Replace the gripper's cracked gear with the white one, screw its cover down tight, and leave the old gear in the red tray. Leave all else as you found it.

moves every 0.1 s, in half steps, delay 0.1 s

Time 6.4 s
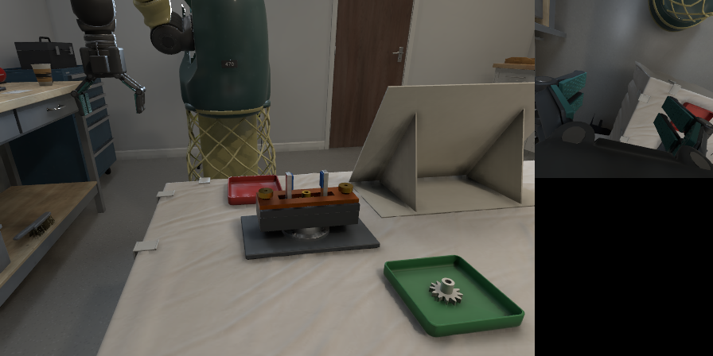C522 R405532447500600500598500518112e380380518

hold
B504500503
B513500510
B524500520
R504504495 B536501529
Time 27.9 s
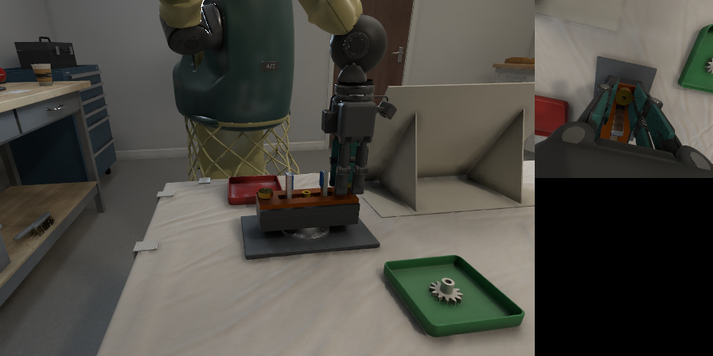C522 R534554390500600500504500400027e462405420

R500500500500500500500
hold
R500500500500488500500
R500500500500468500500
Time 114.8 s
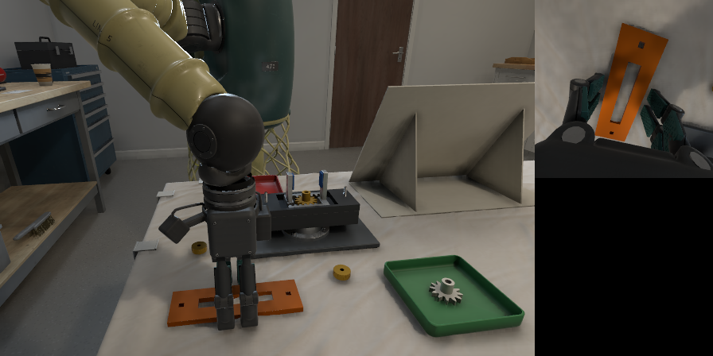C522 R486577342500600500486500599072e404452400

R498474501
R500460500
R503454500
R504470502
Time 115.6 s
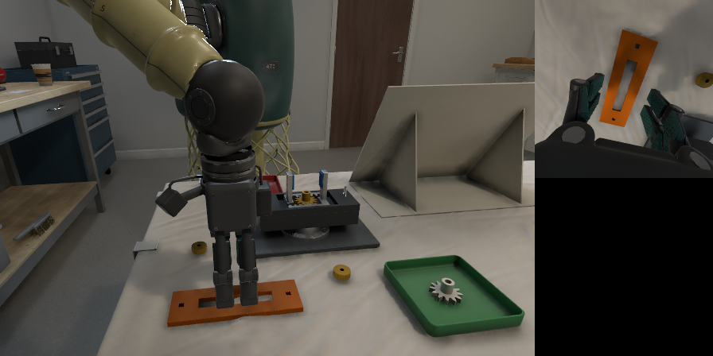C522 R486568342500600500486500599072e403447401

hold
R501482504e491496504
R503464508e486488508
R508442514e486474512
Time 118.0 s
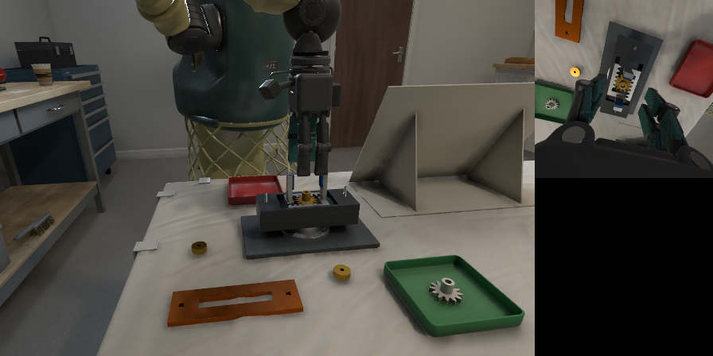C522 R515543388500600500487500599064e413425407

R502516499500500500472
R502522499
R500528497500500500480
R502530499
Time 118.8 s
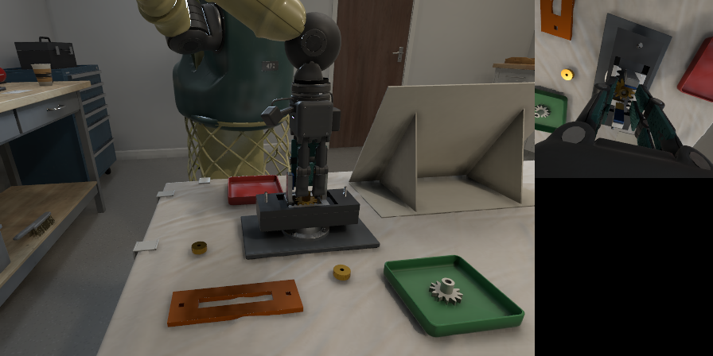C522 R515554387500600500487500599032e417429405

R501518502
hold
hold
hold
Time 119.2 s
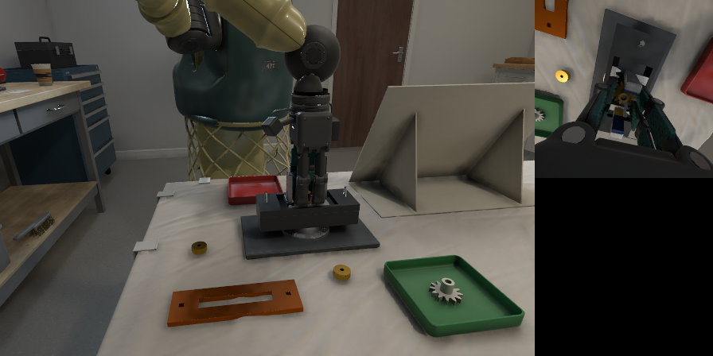C522 R515557387500600500487500599032e418431404

R500500500500500500492
R499500498500500500468
hold
hold
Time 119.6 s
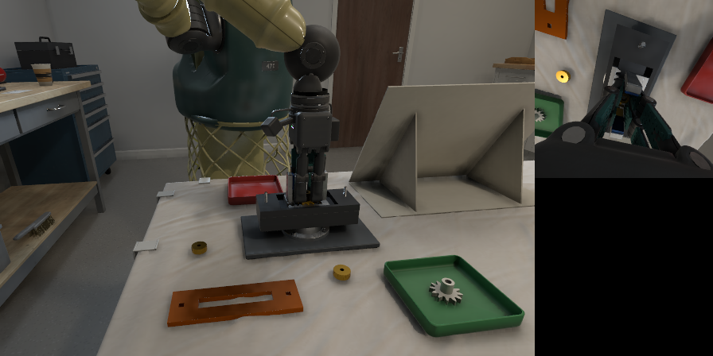C522 R515557387500600500487500599011e418431404

hold
hold
hold
R500496500
R500494500
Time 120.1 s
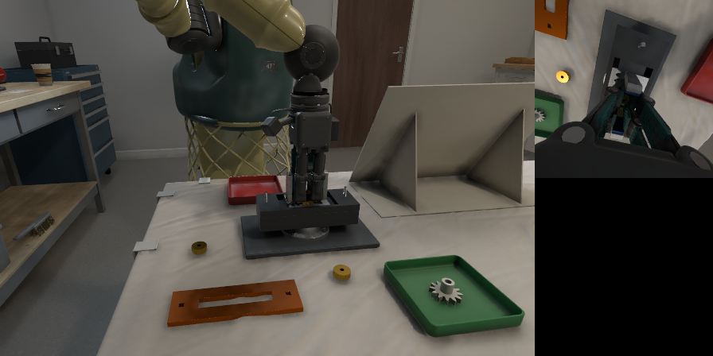C522 R515557387500600500487500599010e418431404

R500492500
R500490500
R500486500
R500484500
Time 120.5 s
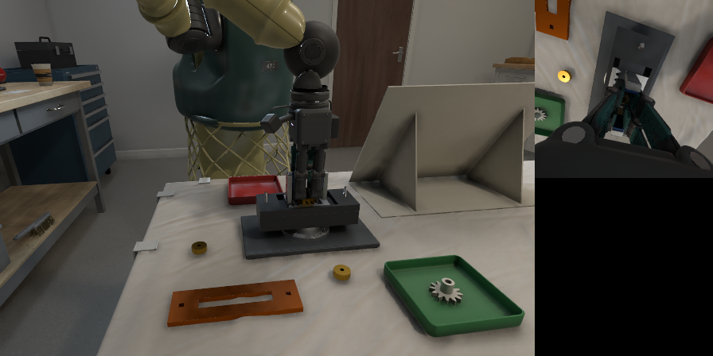C522 R515556387500600500487500599010e418430404

R500480500e491498504
R500478500
R500476500
R501474502
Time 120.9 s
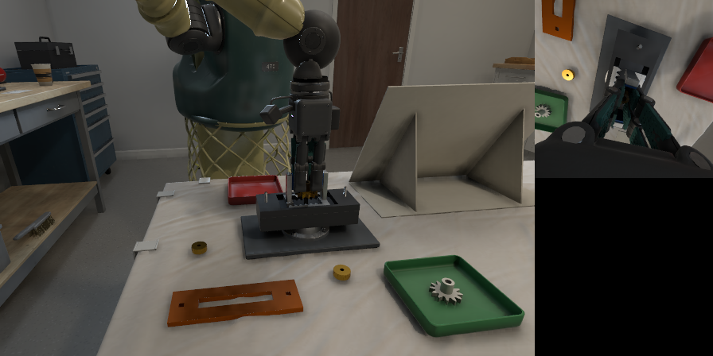C522 R515551387500600500487500599010e415428406

R501472502
R500468500
R500468500
R500468503e487492506
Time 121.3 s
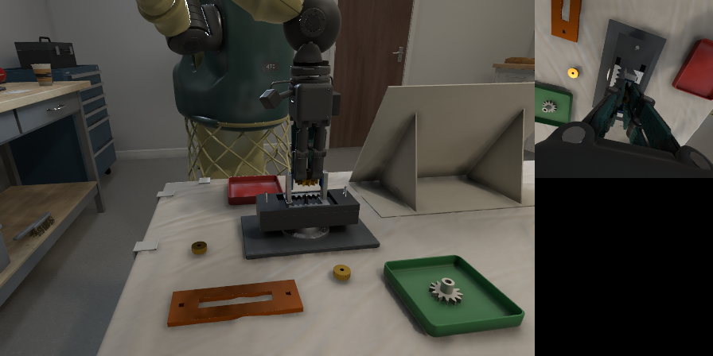C522 R515545387500600500487500599010e414425407

R501470502
R503474500
R501480502
R500484500
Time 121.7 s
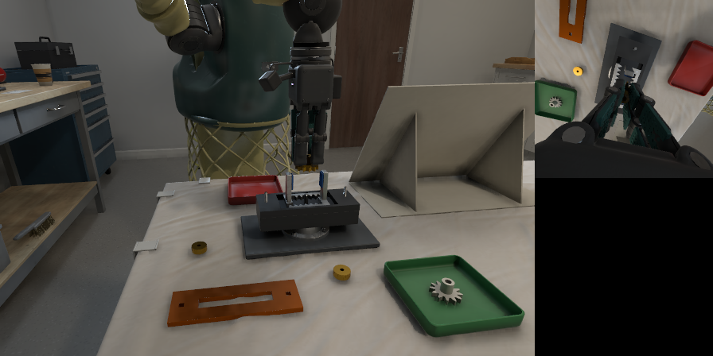C522 R515539387500600500487500599010e412423408

hold
hold
R501500502
hold
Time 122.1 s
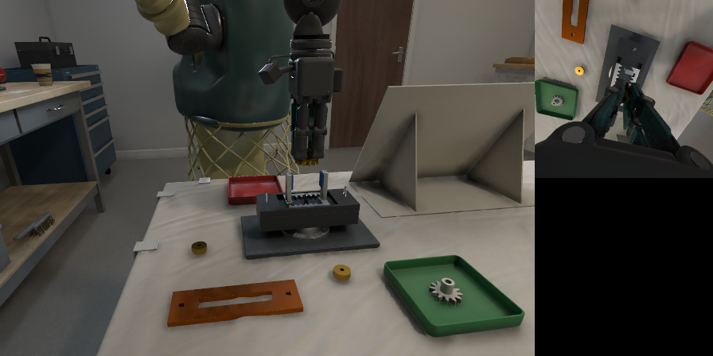C522 R515537387500600500487500599010e411422409

R500498503
R492498513
R483500529
R473500546e470496509
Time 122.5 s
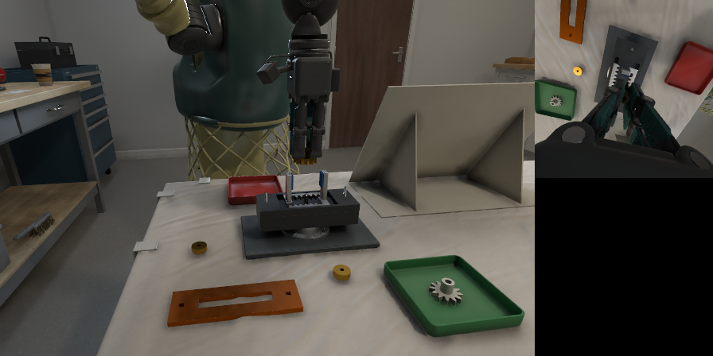C522 R514537389500600500487500599010e411422409

R467500557e462496512
R464502564e464492515
R465500566e467490516
R465502566e469492515
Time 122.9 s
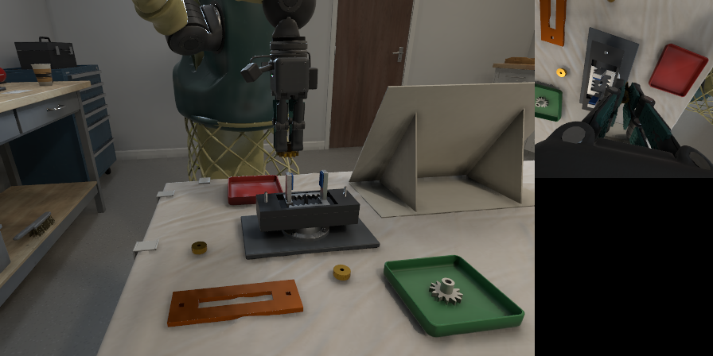C522 R505537404500600499487501599010e401420413

R465504566e470494513
R465510566e474496511
R467516565e480498509
R471526564e488502504
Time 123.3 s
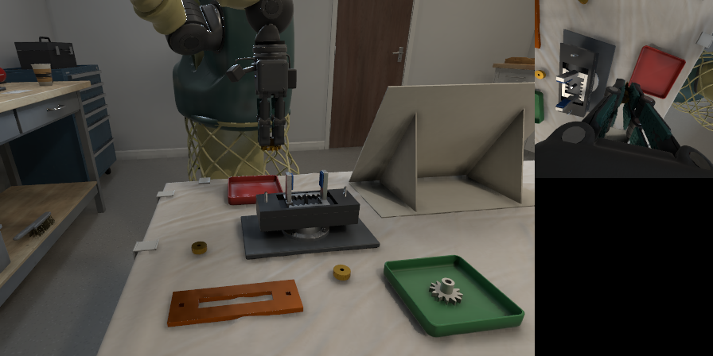C522 R498539416500600500487501599010e396419415

R474534560e496506498
R475542554e503510493
R477550548e508516487
R484560536e521524481
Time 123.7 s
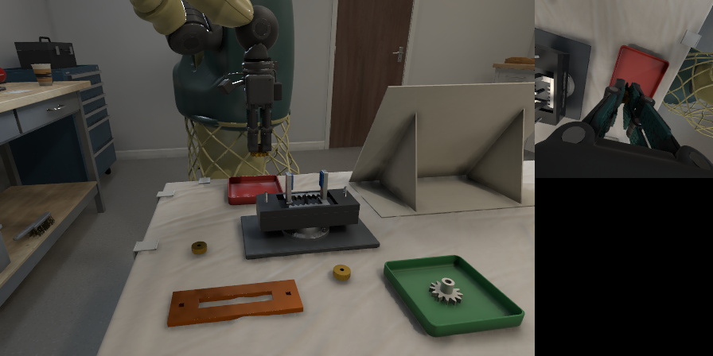C522 R492549430500600500487500599010e396421414

R490568524e529530475
R493570515e532536473
R494568509e527538472
R496556505
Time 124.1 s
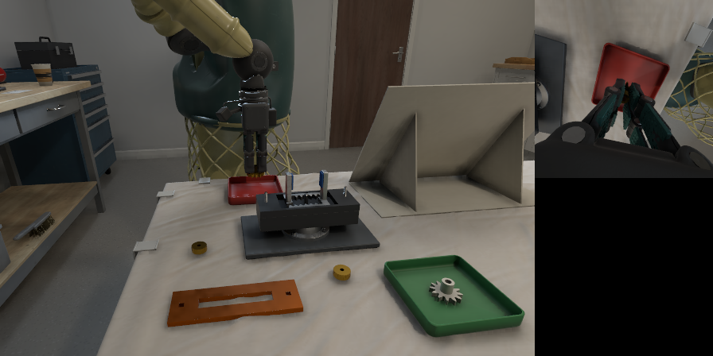C522 R490565434500600500487500599010e403428408

R498540501
R500526500
R501518502
R501514502
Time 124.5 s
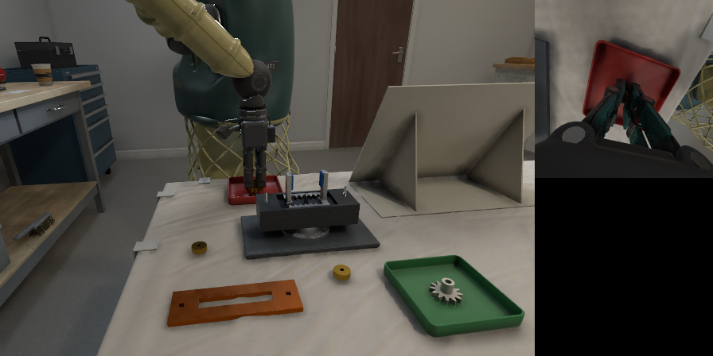C522 R490572434500600500487500599010e406432406

R502510499
R502504499
hold
hold
R500502500500500500524
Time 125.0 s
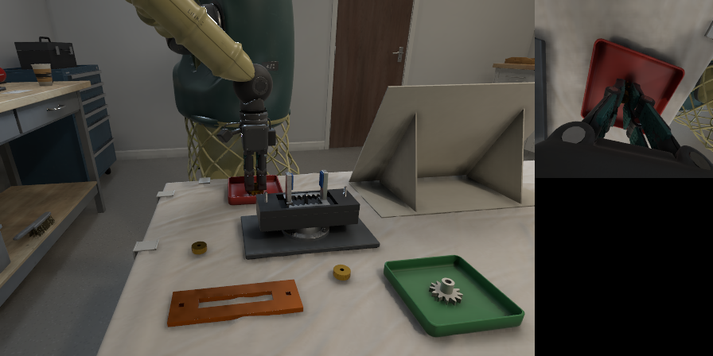C522 R490573434500600500487500599010e407433405

hold
R501502502
hold
R501492502
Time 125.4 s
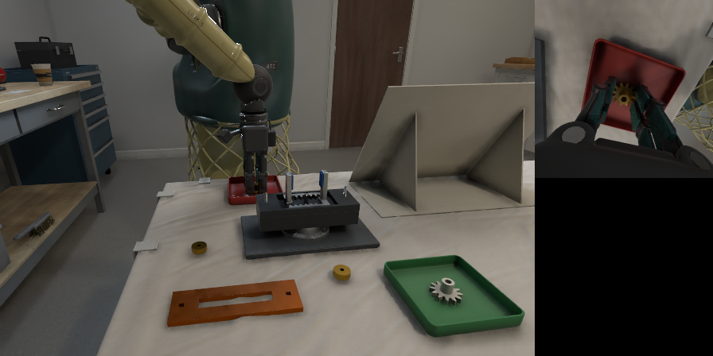C522 R490573434500600500487500599034e407433405

R500480500
R500466500e479484512
R501454502
R503460500
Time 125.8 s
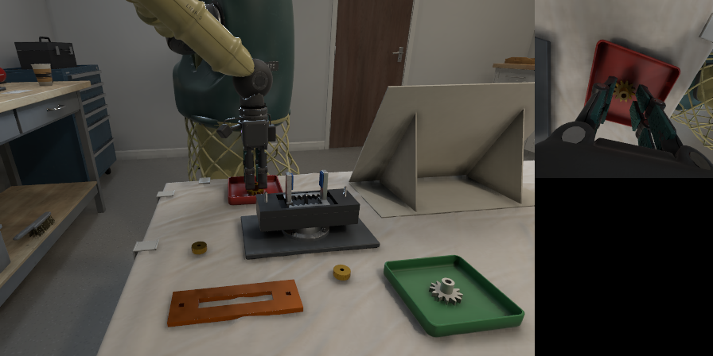C522 R490569434500600500487500599034e405431406

hold
R503496500
hold
hold
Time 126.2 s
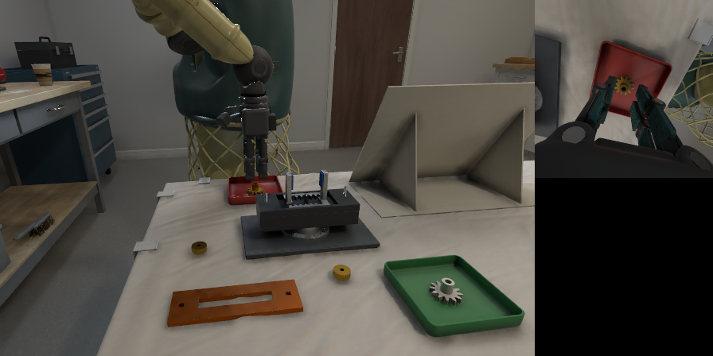C522 R490564434500600500487500599034e403427409

R503484498
R507466495
R512446489e479474519
R517434483e477472523
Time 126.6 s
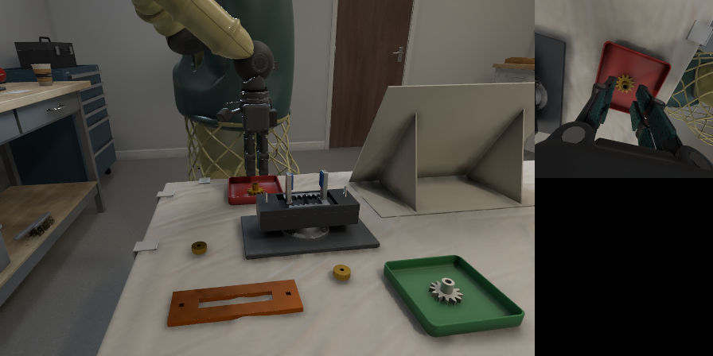C522 R491559433500600500487500599034e401424411

R525436473e489472520
R534446464e501476512
R541456457e512484504
R542464449e519490499
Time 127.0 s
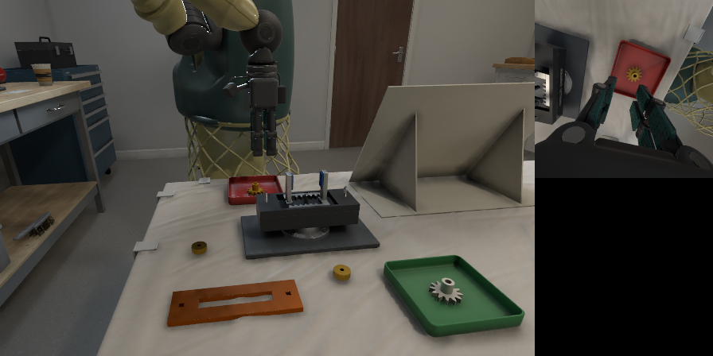C522 R497545426500600500487500599034e400418414

R543470443e524494496
R545476442e527498493
R546484441e532502490
R550490438e539506485
